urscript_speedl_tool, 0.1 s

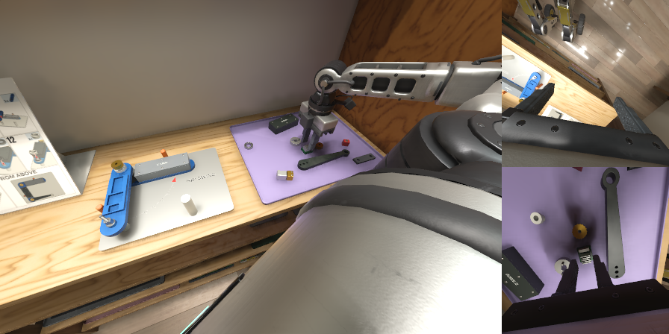R 189 389 432, 0 100 0, 37 0 -93, 29. L -404 79 -92, 0 100 0, -74 0 -67, 110. Base. Head -42 50. Camera 433, 0 77 64, 100 0 0

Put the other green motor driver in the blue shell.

speedl(in_tool([0.006, -0.001, 0.046, 0.00, 0.00, 0.05]), a=5) # right
rq_move(189) # right
speedl(in_tool([0.000, 0.000, 0.000, 0.00, 0.00, 0.00]), a=5) # left
rq_move(0) # left
set_base([0.000, 0.000, 0.00])
set_head([0.00, 0.00])
